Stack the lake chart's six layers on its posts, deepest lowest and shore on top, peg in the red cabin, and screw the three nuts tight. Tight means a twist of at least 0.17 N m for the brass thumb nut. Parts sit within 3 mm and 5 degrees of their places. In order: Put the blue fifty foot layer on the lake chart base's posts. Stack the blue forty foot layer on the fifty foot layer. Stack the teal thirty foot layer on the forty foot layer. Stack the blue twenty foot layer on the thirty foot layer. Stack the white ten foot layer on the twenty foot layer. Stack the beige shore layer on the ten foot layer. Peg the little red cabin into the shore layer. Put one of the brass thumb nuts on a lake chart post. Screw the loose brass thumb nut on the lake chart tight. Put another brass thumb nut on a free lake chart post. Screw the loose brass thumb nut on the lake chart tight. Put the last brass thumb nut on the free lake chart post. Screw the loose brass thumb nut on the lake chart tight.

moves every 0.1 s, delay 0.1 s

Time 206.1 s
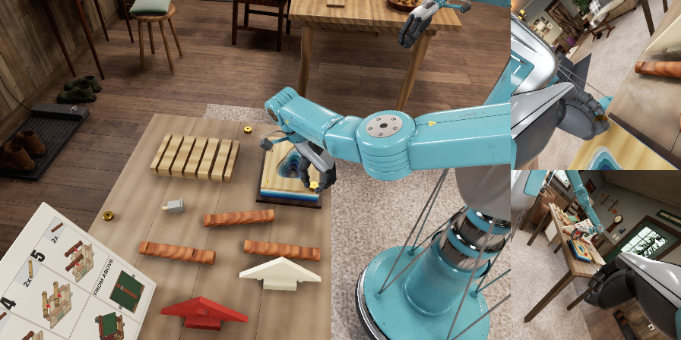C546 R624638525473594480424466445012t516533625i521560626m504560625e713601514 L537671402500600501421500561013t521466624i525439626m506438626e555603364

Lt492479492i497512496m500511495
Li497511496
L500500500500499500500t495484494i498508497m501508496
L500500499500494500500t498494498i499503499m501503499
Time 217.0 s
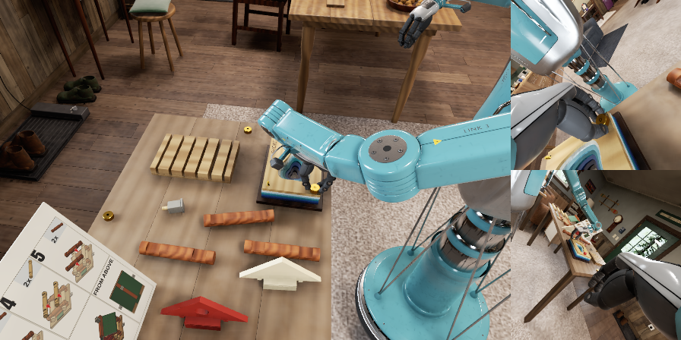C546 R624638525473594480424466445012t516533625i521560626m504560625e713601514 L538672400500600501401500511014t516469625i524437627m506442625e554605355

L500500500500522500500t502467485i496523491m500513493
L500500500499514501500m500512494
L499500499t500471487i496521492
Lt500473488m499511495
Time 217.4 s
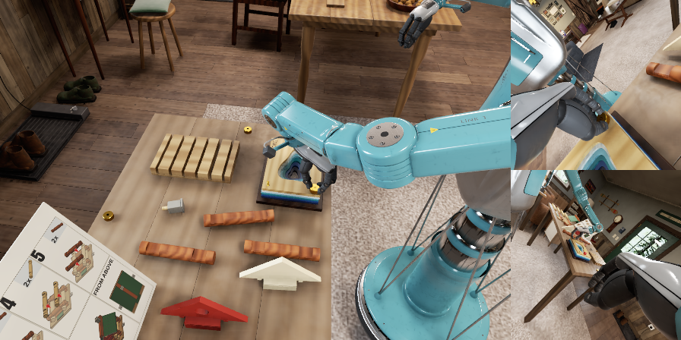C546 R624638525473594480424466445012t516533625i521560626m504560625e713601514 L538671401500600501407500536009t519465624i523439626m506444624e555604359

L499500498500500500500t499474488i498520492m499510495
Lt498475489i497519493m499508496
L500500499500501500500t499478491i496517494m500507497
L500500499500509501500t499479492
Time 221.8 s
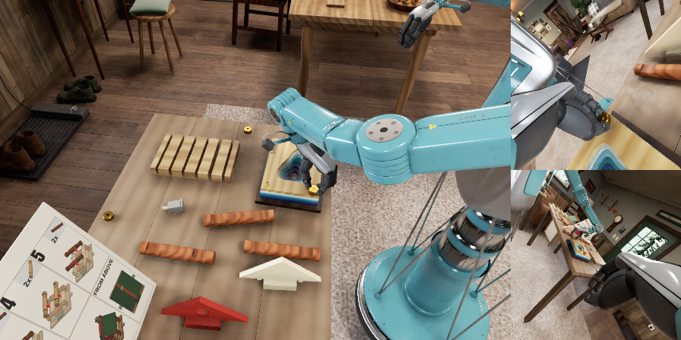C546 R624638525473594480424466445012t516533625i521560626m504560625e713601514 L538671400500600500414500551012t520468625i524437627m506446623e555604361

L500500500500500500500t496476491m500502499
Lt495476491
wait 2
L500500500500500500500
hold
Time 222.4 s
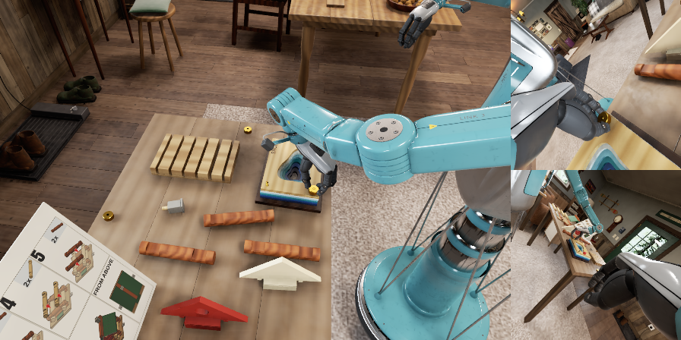C546 R624638525473594480424466445012t516533625i521560626m504560625e713601514 L538671400500600500414500550013t520469625i525436627m506445623e555604361

hold
hold
L501500499500496501500t496479492i498515495m500501499
L501500498500490501500t498491498i499507499m500501500
L500500498500486500500t500501500i500499500m500499500
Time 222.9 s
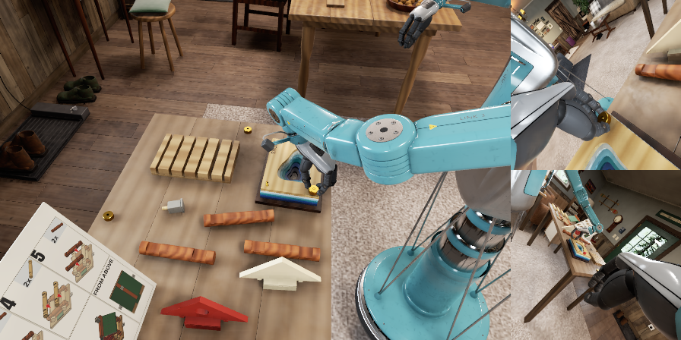C546 R624638525473594480424466445012t516533625i521560626m504560625e713601514 L538671400499600500411499546013t519469625i525436627m506445623e555604359

L500498498500485500500i500498500
L500491499500488500500t501501500i500497500m500498500
L500481499500492500500t501501500i500497500m500498500
L501470500500496500500t501503499i499495499m500495500e493486488
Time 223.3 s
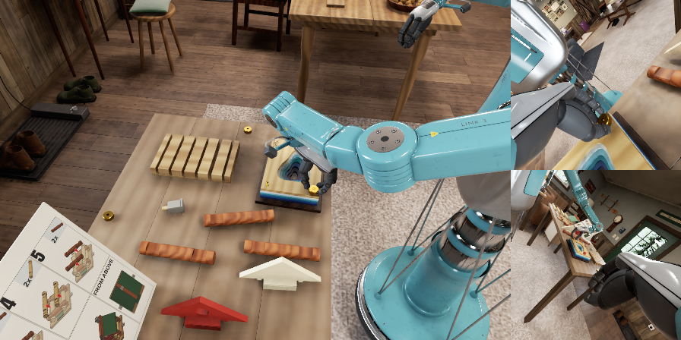C546 R624638525473594480424466445012t516533625i521560626m504560625e713601514 L538667400499600500404499527018t519472625i525434627m506443623e554603355

L500464500t498508499i499492499m500488501e491478490
L500466500t497507499m500487501e491476493
L500474500i500496500m500489502e494480495
L500486500t498502500e497489498
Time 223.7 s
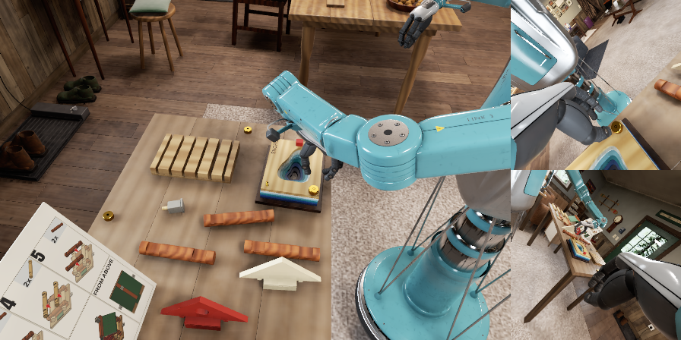C546 R624638525473594480424466445012t516533625i521560626m504560625e713601514 L538655400499600500403499526034t517478624i524427626m506431624e550594351

Lt498500500i500501499e499496500
Lm500499500
hold
hold
hold
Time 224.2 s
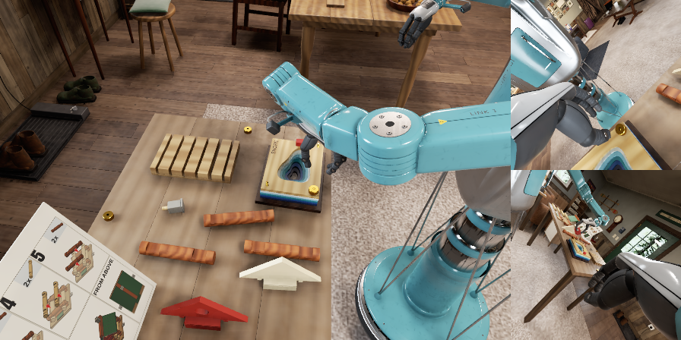C546 R624638525473594480424466445012t516533625i521560626m504560625e713601514 L538652400499600500403499526036t515479624i524428625m506427625e550593351

hold
B503499500
B513497500
B527495500
B541492500
B550490500
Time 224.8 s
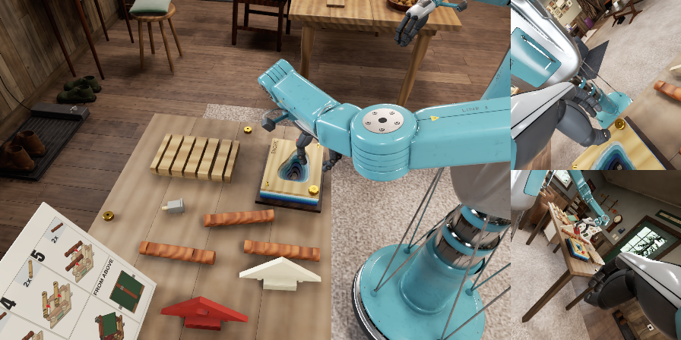C546 R617638530473594480424466445012t516533625i521560626m504560625e704601521 L532652404499600500403499526036t515479624i524428625m506427625e541593358

B555489500
B556489500
B553489500
B546490500
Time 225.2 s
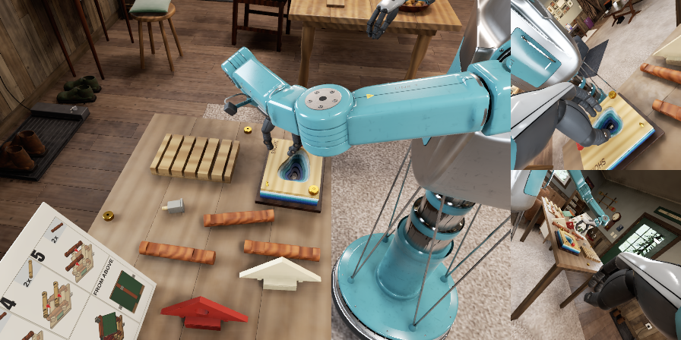C546 R596638545473594480424466445012t516533625i521560626m504560625e683601535 L510652419499600500403499526036t515479624i524428625m506427625e520593372

B536493500
B523496500
B509498500
hold
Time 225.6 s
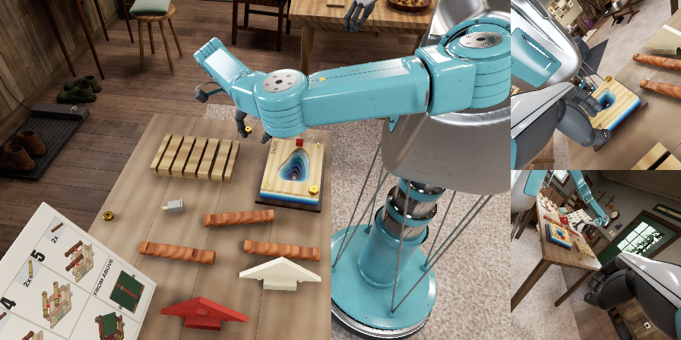C546 R584638553473594479424466445012t516533625i521560626m504560625e674601542 L498653428500600499403500526036t515479624i524428625m506427625e511593379

hold
hold
hold
hold
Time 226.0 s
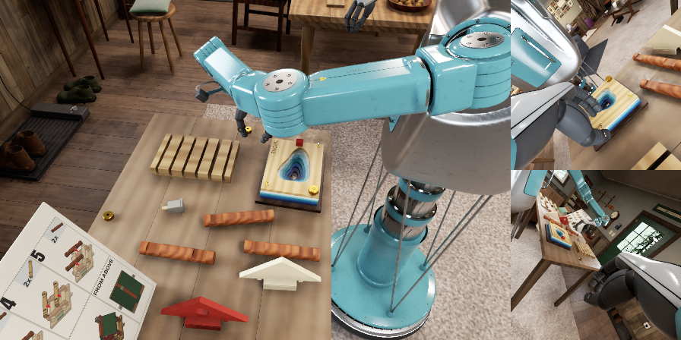C546 R585638553473594480424466445012t516533625i521560626m504560625e674601542 L499652427499600500403499526036t515479624i524428625m506427625e511593379

hold
L499501507500491500500t500503500i500497500m500497500
L498504516500481500500
L497505524500471500500
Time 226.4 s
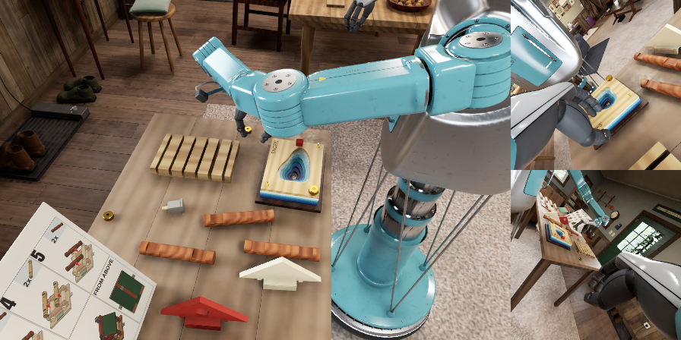C546 R585638553473594480424466445012t516533625i521560626m504560625e674601542 L499653429499600499401499517039t515480624i524426625m506426625e512594380

L497504528500465500500
L497503531501461500500
L496502533501458500500e501504493
L496501534501458500500e500502490
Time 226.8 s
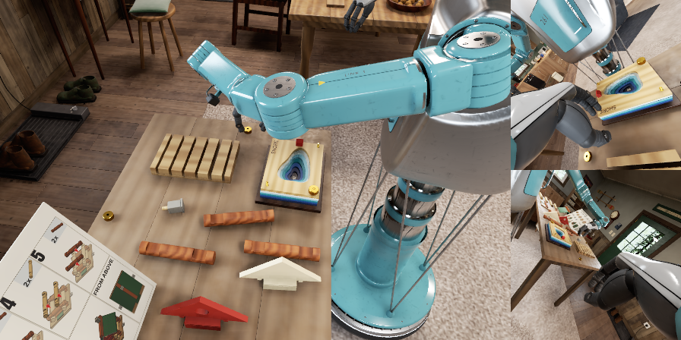C546 R585638553473594480424466445012t516533625i521560626m504560625e674601542 L498655442500600499407499464042t515482624i524425625m506425625e512597380

L496500534501458501500
L496500534501458501500
L495502534501457500500
L496510533501458500500
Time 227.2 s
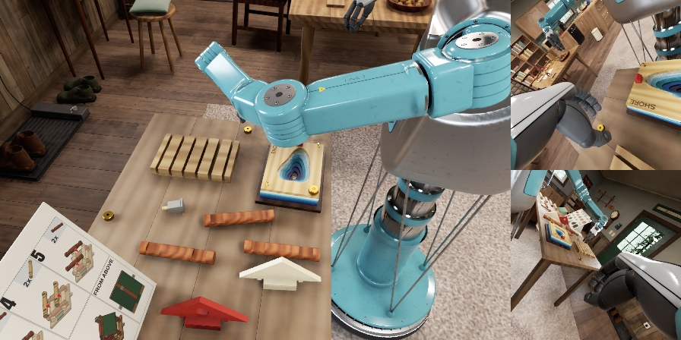C546 R585638553473594480424466445012t516533625i521560626m504560625e674601542 L496655457500600498446499416042t515482624i524425625m506425625e513598377

L497519532501460501500
L497528528502465501500e503507508
L498534523502472501500
L499533514501483501500
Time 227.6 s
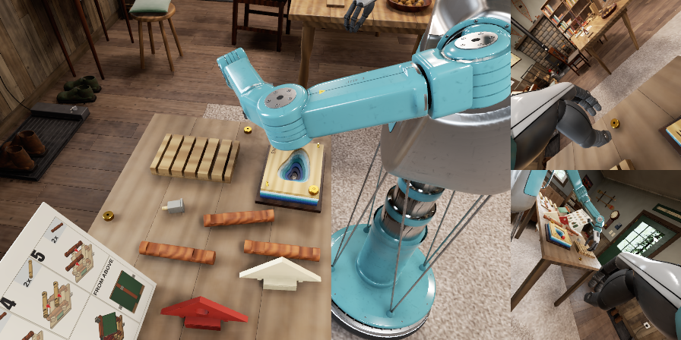C546 R585638553473594480424466445012t516533625i521560626m504560625e674601542 L494664469501600499498499400042t515482624i524425625m506424625e514602380

L500528507501492501500
L500516503501496501500
L500506500
hold
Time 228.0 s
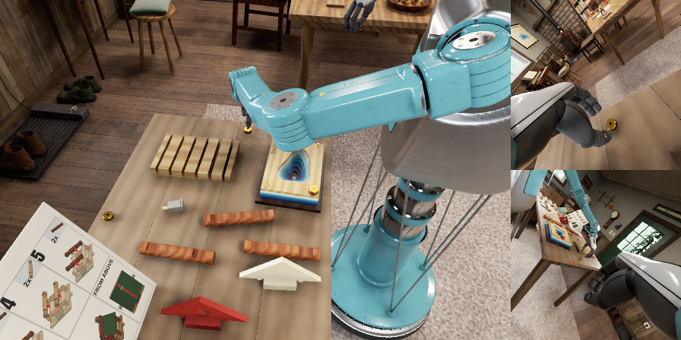C546 R585638553473594480424466445012t516533625i521560626m504560625e674601542 L494674473500600500511500401042t515482624i524425625m506424625e516606383

hold
hold
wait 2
L500509503t500499500
L499518505499501500500t501492499i500503500m500503499
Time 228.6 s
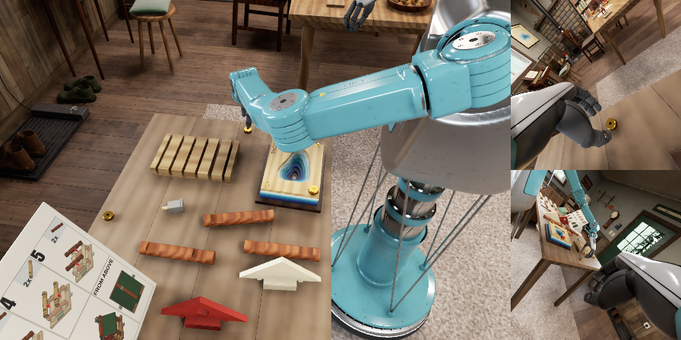C546 R585638553473594480424466445012t516533625i521560626m504560625e674601542 L494675473500600500511500401042t515482624i524425625m506424625e516606383

L500520504t500497500i500501500m500502500
L500517503t500496500i500502500m500502500
L500516501t501488498i499506500m500507499
L500514500t500499500i500501500m500501500
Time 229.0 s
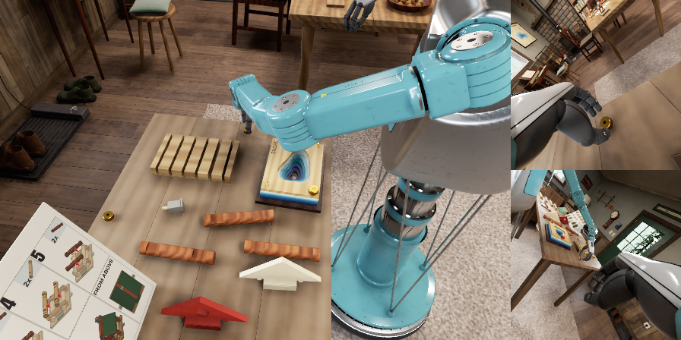C546 R585638553473594480424466445012t516533625i521560626m504560625e674601542 L494682474500600499510499401036t515477624i524426625m506427625e519610388

L500509500t500492499i500504500m500505499
Lt499508501i501498500m500498500
Lm500498501
L500500500m500497501
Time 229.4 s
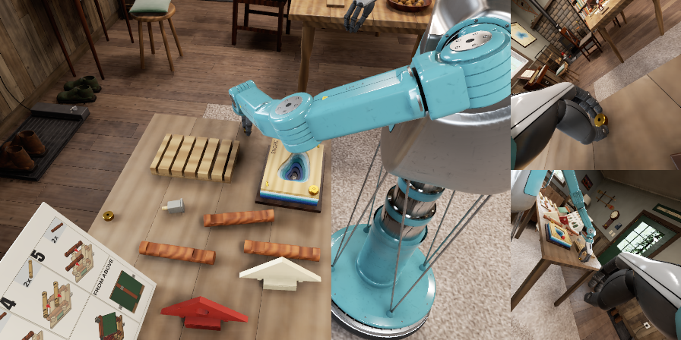C546 R585638553473594480424466445012t516533625i521560626m504560625e674601542 L494685474500600500510500401029t515473624i524429625m506430624e520612388

Lt500498501i500502501m500502501
Li500504500m500505500
Lt500495500i500505500
Lt500494500i500506500m500505500
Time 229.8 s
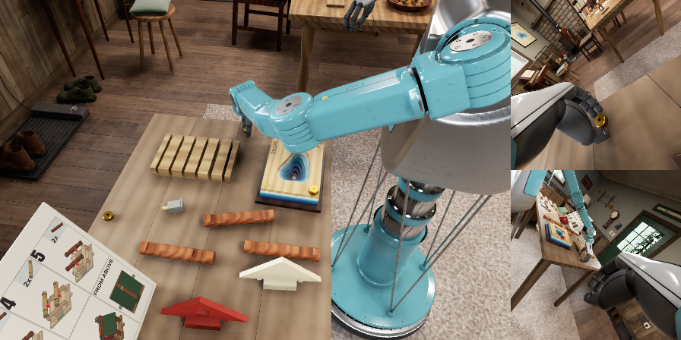C546 R585638553473594480424466445012t516533625i521560626m504560625e674601542 L494685474500600500510500401029t515475625i524431625m506432625e520612388

Lt500494500i500505500m500505500
Lt500495500i500505500m500505500
Lt500495500i500506500m500505500
Lt500499500i500506500m500500499
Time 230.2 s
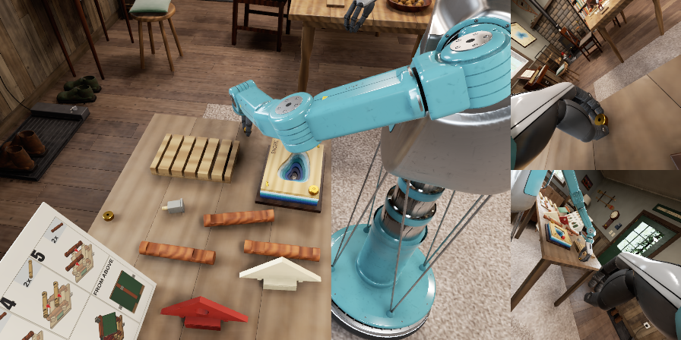C546 R585638553473594480424466445012t516533625i521560626m504560625e674601542 L494685474500600499510499401020t515471625i524436626m506436626e520611388

Lt500494498i499502499m500502499
L500499500t501487496i499503498m500505498
L500488500t501482494i498505497m500507497
L501474500t501487496i499505498m500506498
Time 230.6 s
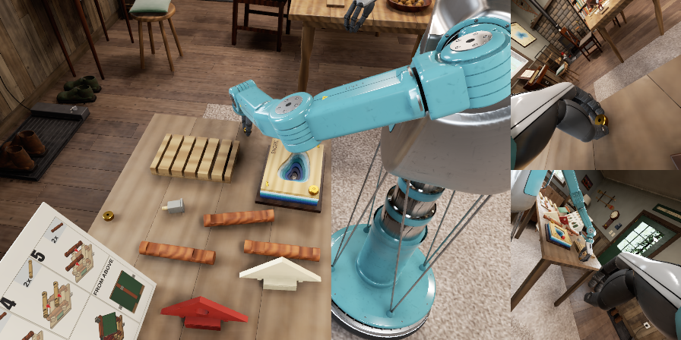C546 R585638553473594480424466445012t516533625i521560626m504560625e674601542 L494685474500600499510499401017t515469624i524437625m506437625e519611388

L502462499i499506499e487479487
L502455499m499507498e486475487
L502454499t501487496i499507498m499508497e488476489
L502456500t502485496i498508498e491478491
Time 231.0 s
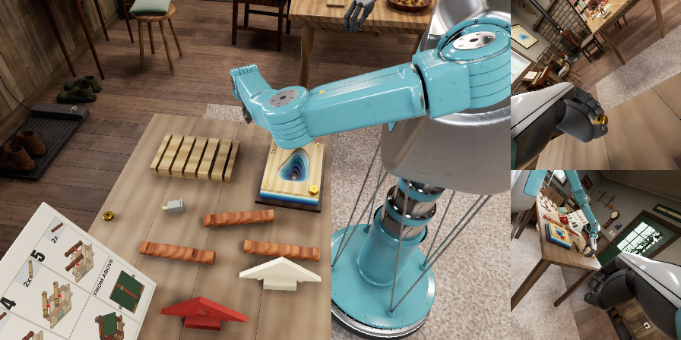C546 R585638553473594480424466445012t516533625i521560626m504560625e674601542 L495665474500600500510500401016t515469624i524437626m506437625e514601382

L502464500t502483495i498509497m500509496
L501473499
L501486500
L500495500
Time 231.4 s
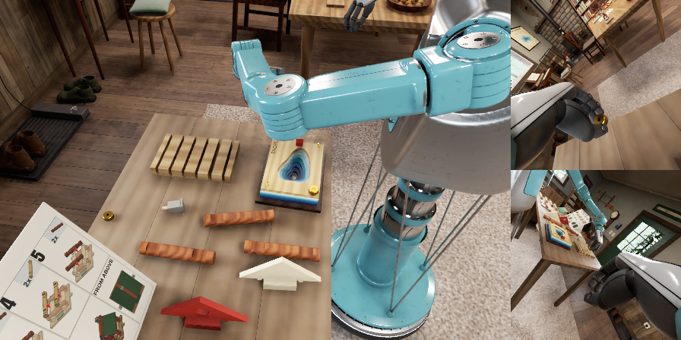C546 R585638553473594480424466445012t516533625i521560626m504560625e674601542 L495654473500600500510500401016t515469624i524438625m506437625e512595380

hold
hold
hold
B503502500
B506504501
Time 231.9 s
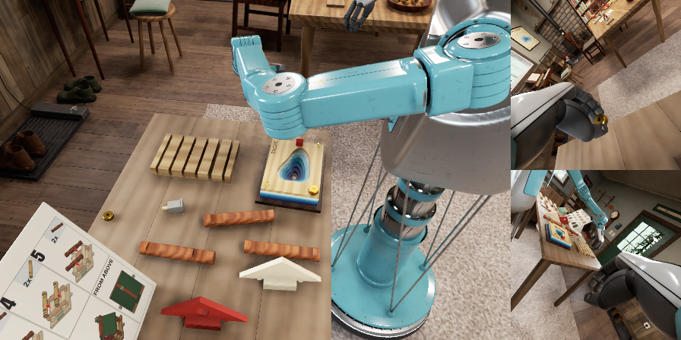C546 R585638553473594480424466445012t516533625i521560626m504560625e674601542 L495653473500600499510499401016t515469624i524438625m506438625e511595380

L499501500 B506503501
hold
hold
hold
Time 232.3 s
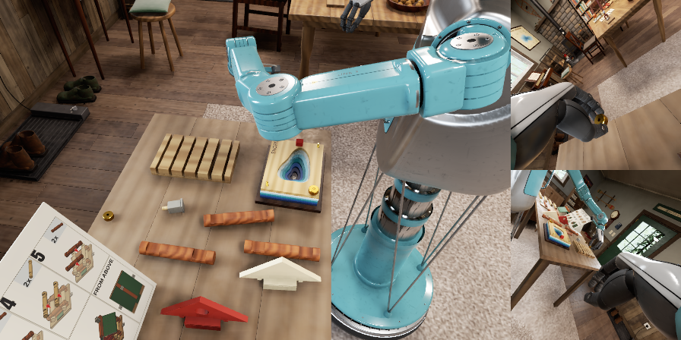C546 R582638553473594480424466444012t516533625i521560626m504560625e672601542 L493654473500600499510499401016t515469624i524438625m506438625e510596380

hold
hold
hold
hold
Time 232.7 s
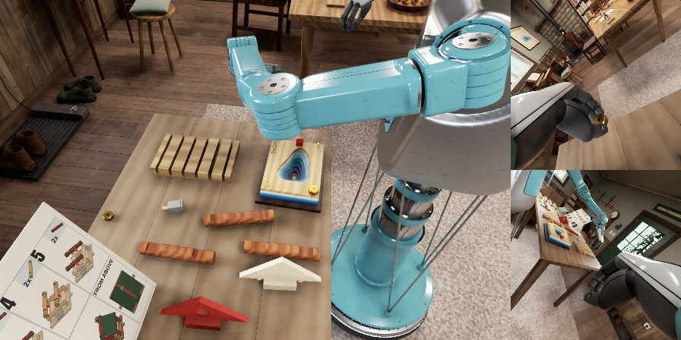C546 R582638553473594480424466444012t516533625i521560626m504560625e672601542 L493654473500600499510499401016t515469624i524438625m506438625e510596380

L503501485500491500500
L506502468500481500500
L510503452500471500500
L512502443500465500500
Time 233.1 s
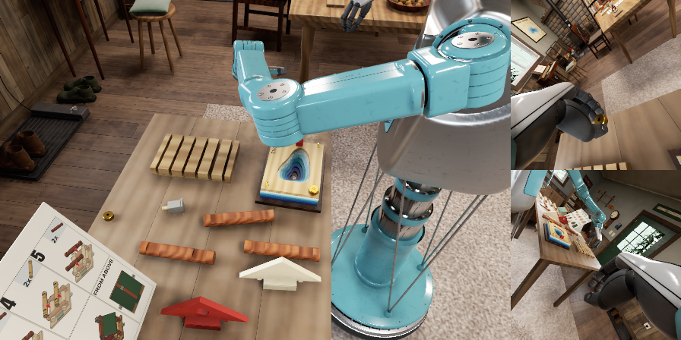C546 R582638553473594479424466445012t516533625i521560626m504560625e672601542 L495654464500600499529499404016t515469624i524438625m506438625e510596366

L510500439501460500500
L506499438500458500500
L498500440500457499500
L493502444500457500500
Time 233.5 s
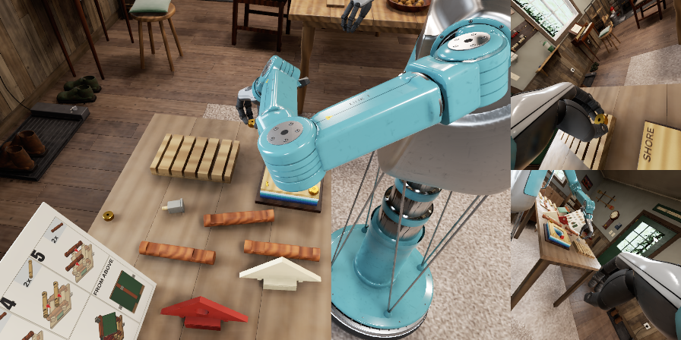C546 R582638553473594479424466445012t516533625i521560626m504560625e672601542 L498654437500600500578500437016t515469624i524438625m506438625e516600346

L500506443499459500500e512503476
L511509442499463499500e514502475
L521513446499470500500e517504474
L525517454499478500500e517504478
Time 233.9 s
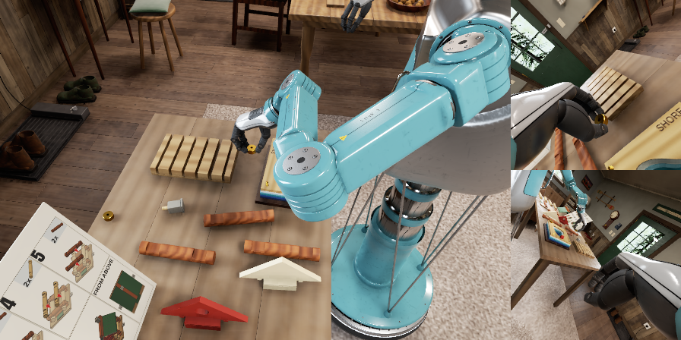C546 R582638553473594479424466445012t516533625i521560626m504560625e672601542 L500657413500600501599500489016t515469624i524438625m506438625e523601335

L520522469499487499500
L511524484499493499500
L504516494
hold
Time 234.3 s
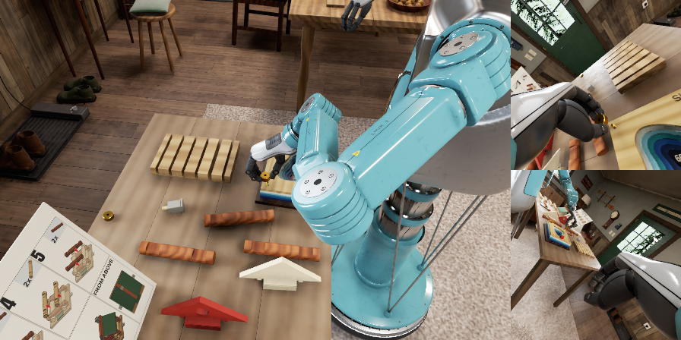C546 R582638553473594480424466445012t516533625i521560626m504560625e672601542 L507666402500600501600500507016t515469624i524438625m506438625e527603331

L500500500499500500500
Lt501484495
hold
hold
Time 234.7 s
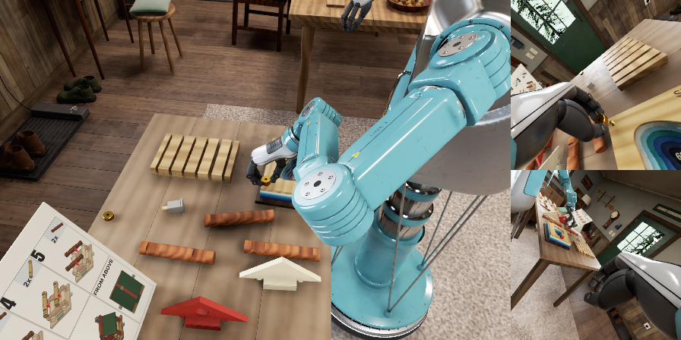C546 R582638553473594480424466444012t516533625i521560626m504560625e672601542 L507666401500600500600500507016t515469624i524438625m506438625e527604331

hold
L500500501e503504499
Le509512498
Le513518497
Le516521497
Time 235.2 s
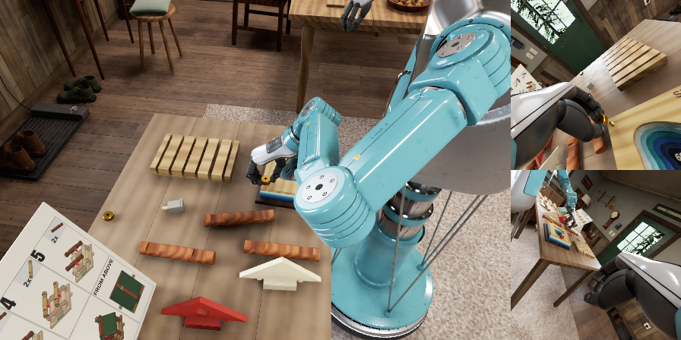C546 R582638553473594480424466445012t516533625i521560626m504560625e672601542 L507666402500600500600500507016t515469624i524438625m506438625e530608331

Le518521497
Le518521499
Le519522500
Le521524502
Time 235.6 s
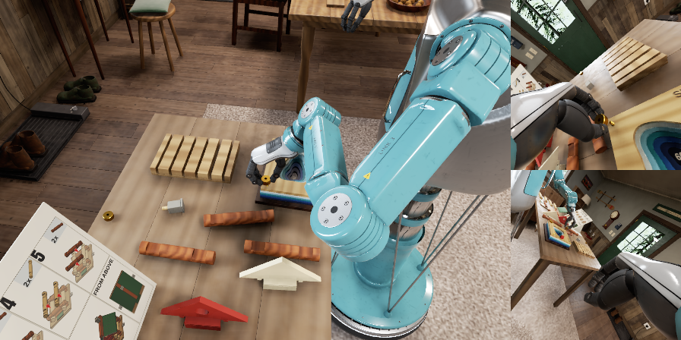C546 R582638553473594480424466445012t516533625i521560626m504560625e672601542 L507666402500600500600500507016t515469624i524438625m506438625e538617330

Le523524504
Le524524506
Le526525508
Le527526511
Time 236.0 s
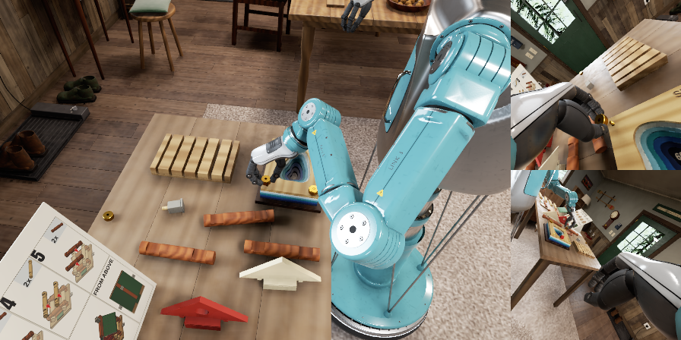C546 R582638553473594480424466445012t516533625i521560626m504560625e672601542 L507666402500600500600500507016t515469624i524438625m506438625e548628332

Le521519510
hold
hold
hold
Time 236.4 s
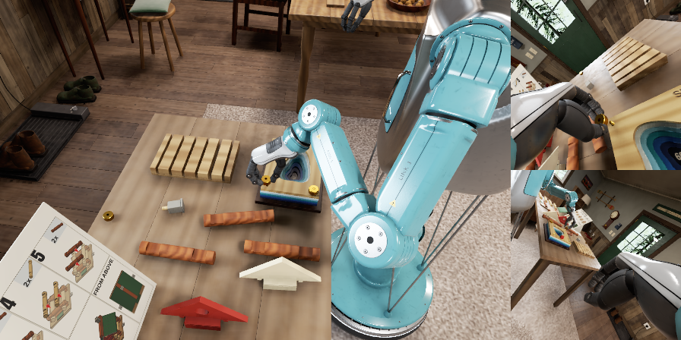C546 R582638553473594480424466445012t516533625i521560626m504560625e672601542 L507666402500600500600500507016t515469624i524438625m506438625e554633335

hold
hold
L501501502
L502503504
L502503505
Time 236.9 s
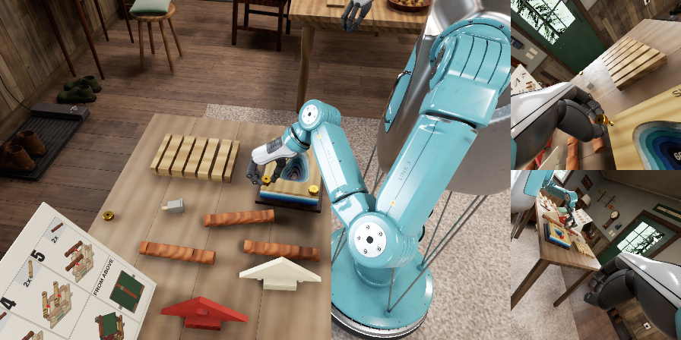C546 R582638553473594480424466445012t516533625i521560626m504560625e672601542 L507667402500600500600500507016t515469624i524438625m506438625e554633335

L502503505
L502503503
L502503501
L501503501
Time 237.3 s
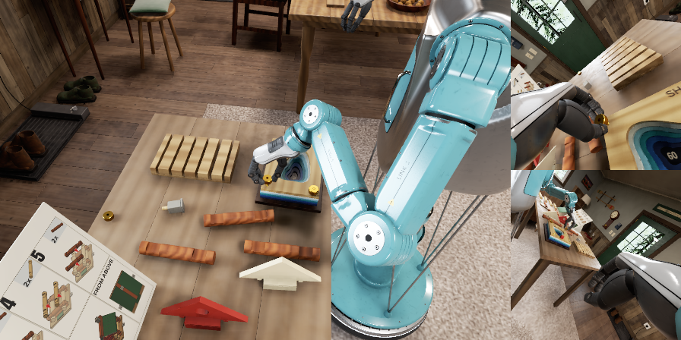C546 R582638553473594480424466444012t516533625i521560626m504560625e672601542 L508668404500600500600500507016t515469624i524438625m506438625e554634337

L500503500
L500503500
L500503500
L500505500i499509497
